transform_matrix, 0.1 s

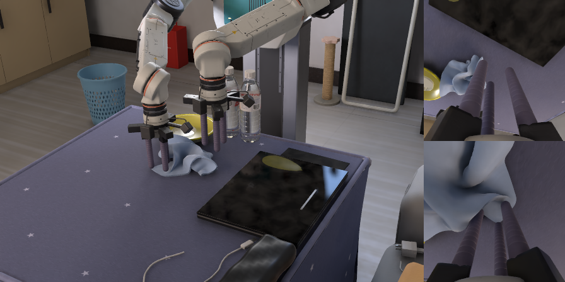R 774 58 685, 4 6 -100, 49 87 7, 40. L 771 236 794, 0 0 -100, 77 64 0, 40. Camera 1870 901 1460, -76 -46 -46, -51 86 -4
right matrix: -0.873 0.486 0.036 0.774 0.487 0.872 0.055 0.058 -0.005 0.066 -0.998 0.685; gripper: 0.040
left matrix: -0.644 0.765 0.002 0.771 0.765 0.644 0.004 0.236 0.002 0.005 -1.000 0.794; gripper: 0.040

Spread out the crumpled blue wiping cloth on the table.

right matrix: -0.873 0.487 0.015 0.766 0.487 0.873 0.018 0.055 -0.005 0.023 -1.000 0.680
left matrix: -0.644 0.765 0.002 0.771 0.765 0.643 0.005 0.236 0.002 0.004 -1.000 0.794
